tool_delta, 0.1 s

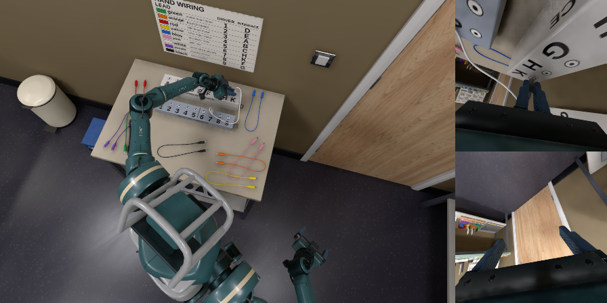R 387 1245 90, 52 71 48, -68 0 73, 110. L 63 1245 779, 70 70 13, -18 0 98, 10. Base. Camera 1344, 3 93 35, 100 -3 0

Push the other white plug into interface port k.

R500501501500500500500 L507501508500501500490 B500500500
